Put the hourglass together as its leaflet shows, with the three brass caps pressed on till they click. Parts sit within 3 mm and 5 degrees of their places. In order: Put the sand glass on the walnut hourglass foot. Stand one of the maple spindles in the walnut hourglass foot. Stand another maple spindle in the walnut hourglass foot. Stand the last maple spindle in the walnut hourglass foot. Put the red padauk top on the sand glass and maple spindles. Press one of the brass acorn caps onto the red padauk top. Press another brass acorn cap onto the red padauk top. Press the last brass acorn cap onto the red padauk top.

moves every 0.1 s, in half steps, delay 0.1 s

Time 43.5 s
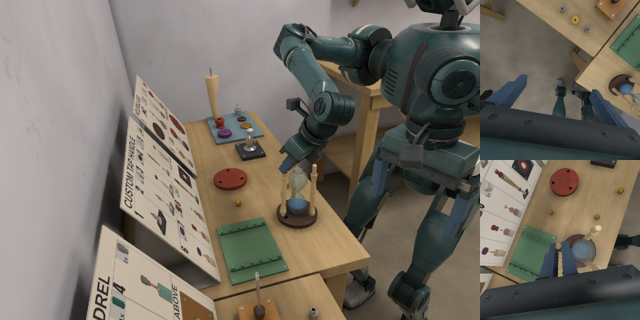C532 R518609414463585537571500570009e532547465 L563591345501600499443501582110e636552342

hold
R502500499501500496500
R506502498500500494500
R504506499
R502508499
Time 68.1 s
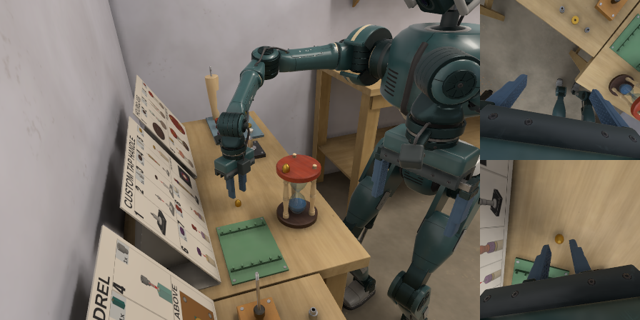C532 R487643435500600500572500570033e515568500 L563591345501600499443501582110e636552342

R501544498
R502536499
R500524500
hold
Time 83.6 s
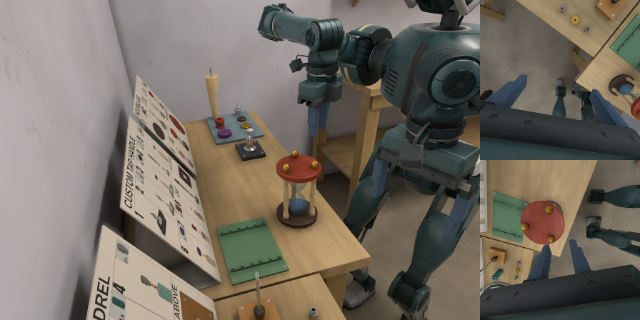C532 R540587422500600500571500570033e523537494 L563591345501600499443501582110e636552342

hold
hold
R500502500501500502500
hold
R500500500
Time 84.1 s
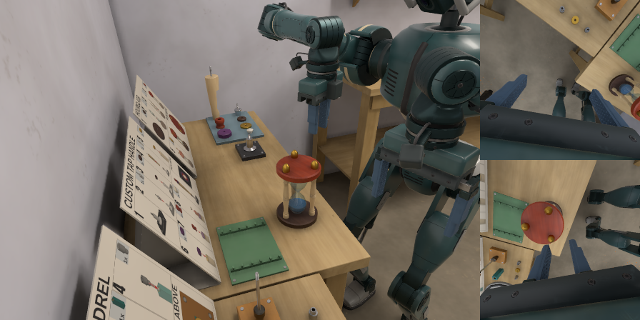C532 R540588422500600500571500570033e523537494 L563591345501600499443501582110e636552342

hold
hold
hold
hold
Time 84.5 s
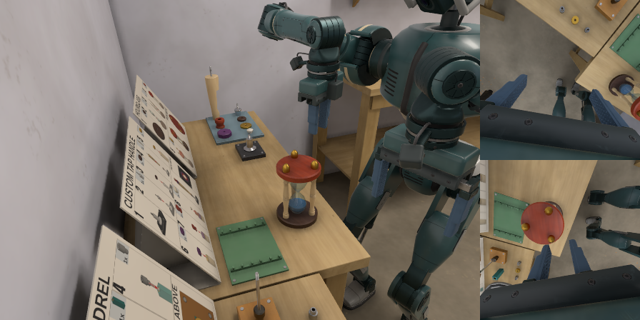C532 R540587422500600500571500570033e523537494 L563591345501600499443501582110e636552342

hold
hold
hold
hold
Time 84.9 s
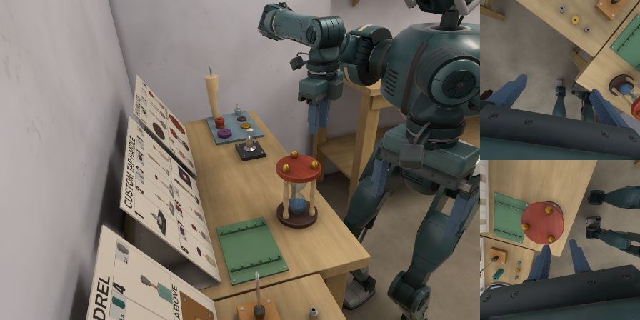C532 R540587422500600500571500570033e523537494 L563591345501600499443501582110e636552342

done
